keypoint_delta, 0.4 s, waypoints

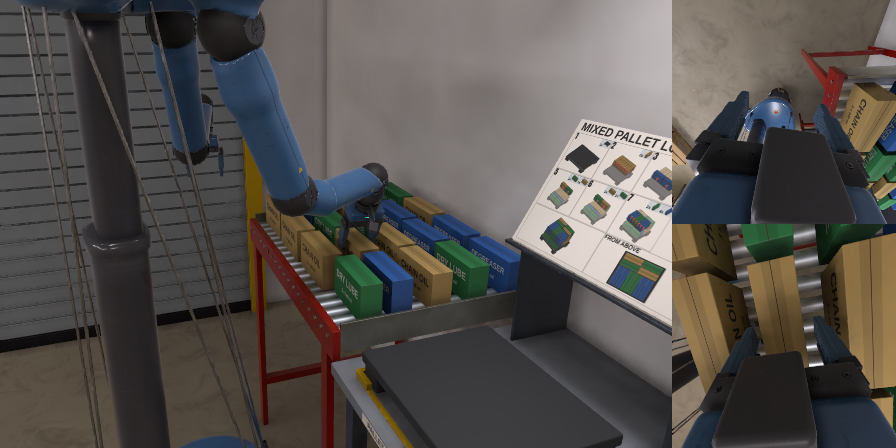R 63 591 1502, -15 91 39, 93 0 37, 80. L -433 503 1878, 0 100 0, 99 0 14, 94. Base. Camera 687, 0 34 94, 100 -1 0

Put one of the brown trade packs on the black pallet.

R500511499500500501500499501 L500500500 B500500500
